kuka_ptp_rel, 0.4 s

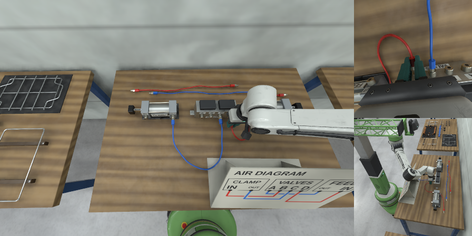R joints 62 82 -133 126 55 -62 75, 687 -60 910, 0 0 -100, -1 100 0, 14. Torso joints 581. Base. Head 0 69. Camera 498 195 1476, 36 0 -93, 0 -100 0

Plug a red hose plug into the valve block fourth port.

PTP_REL {A1 -0.40, A2 -0.03, A3 0.37, A4 -0.68, A5 0.59, A6 0.11, A7 -0.43}
GRIP(0.0)
